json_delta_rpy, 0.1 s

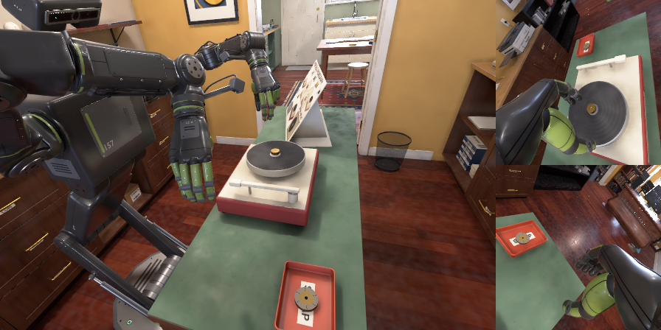R 456 -138 1073, 0 0 -100, 43 -90 0, 59, tips 15 9 124, 21 84 125, 4 84 125, -13 84 122, -27 83 111. L 458 258 1072, 0 0 -100, -58 82 0, 70, tips 15 -4 124, 24 -89 126, 6 -89 126, -10 -40 66, -22 -39 59. Base. Camera 691 -486 1377, -32 77 -55, 94 32 -9

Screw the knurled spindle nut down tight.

{"done": true}
